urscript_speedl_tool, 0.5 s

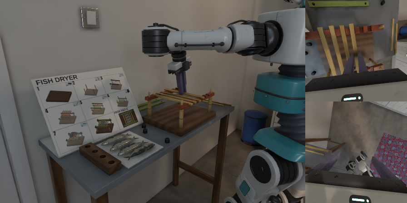R 733 148 1106, 0 100 0, 82 0 -57, 128. L 150 263 976, 16 97 19, 65 -25 71, 14. Base. Camera 412, 0 31 95, 100 0 0

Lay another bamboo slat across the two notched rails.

speedl(in_tool([0.000, 0.000, 0.000, 0.00, 0.00, 0.00]), a=5) # right
rq_move(0) # right
speedl(in_tool([0.003, 0.009, 0.015, 0.46, 0.00, 0.01]), a=5) # left
rq_move(255) # left
set_base([0.000, 0.000, 0.000])
